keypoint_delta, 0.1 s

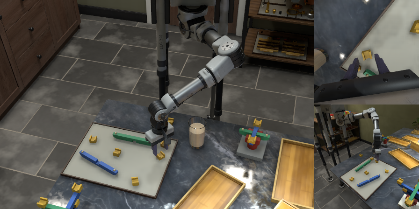R -40 1300 1136, 0 100 0, -82 0 -57, 46. Base. Camera 1358, -3 68 74, 100 4 0

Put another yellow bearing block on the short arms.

R500518501500500499500500500 B500500500
